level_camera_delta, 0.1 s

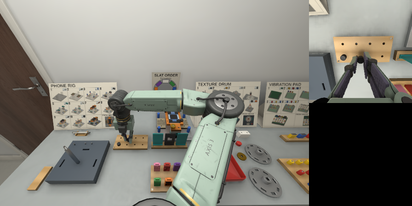R -142 490 353, 0 100 0, 100 0 -1, 16. Base. Head 0 36. Camera 557, 0 59 81, 100 0 0

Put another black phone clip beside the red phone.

R540476518500500500493 E500500
